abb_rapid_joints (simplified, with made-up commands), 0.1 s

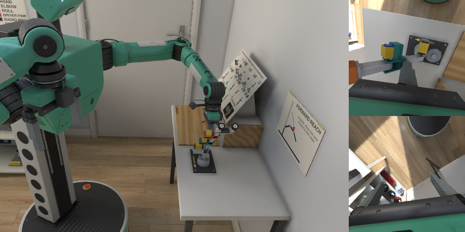R joints 136 69 -95 116 -58 115 -126, 400 -360 524, 1 -1 -100, 0 100 -1, 110. L joints 90 50 -98 98 93 -71 73, 624 245 194, 8 -18 -98, -43 88 -20, 0. Torso joints 594. Base. Camera 822 -742 903, -30 79 -53, 92 39 6
T_ROB_R: MoveAbsJ [135.6,69.0,-95.5,116.3,-57.9,114.7,-126.4], v10, fine, tool0;
T_ROB_R: g_MoveTo 110.0;
T_ROB_L: MoveAbsJ [90.2,49.7,-98.1,97.7,92.5,-71.1,73.2], v10, fine, tool0;
T_ROB_L: g_MoveTo 0.0;
Set_torso [593.6];
Set_base [0.0,0.0,0.0];

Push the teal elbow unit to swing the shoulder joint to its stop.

T_ROB_R: MoveAbsJ [135.6,69.0,-95.4,116.4,-57.8,114.8,-126.3], v10, fine, tool0;
T_ROB_L: MoveAbsJ [91.4,42.7,-100.3,93.3,91.3,-78.1,75.8], v300, fine, tool0;
T_ROB_L: g_MoveTo 0.2;
